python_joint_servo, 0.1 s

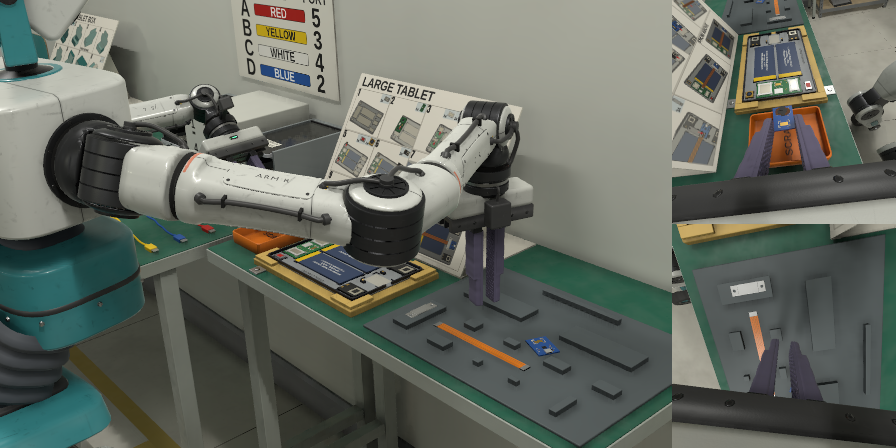R joints 69 64 -64 83 81 -95 -47, 488 -441 56, 0 1 -100, 90 -44 -1, 16. L joints 61 34 -59 69 -70 78 -74, 535 83 61, -11 -75 -65, -99 14 0, 31. Torso joints 282. Base. Camera -445 -1085 654, 65 65 -39, 69 -72 -7
right.servo_j([1.197, 1.109, -1.125, 1.442, 1.407, -1.654, -0.823])
right.gripper.move(0.016)
left.servo_j([1.068, 0.592, -1.033, 1.203, -1.222, 1.355, -1.296])
left.gripper.move(0.031)
torso.move(0.282)
base.move(0.000, 0.000, 0.000)

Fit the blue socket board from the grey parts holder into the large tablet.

right.servo_j([1.192, 1.125, -1.113, 1.307, 1.386, -1.639, -0.912])
left.servo_j([1.070, 0.590, -1.034, 1.199, -1.223, 1.357, -1.298])
left.gripper.move(0.026)
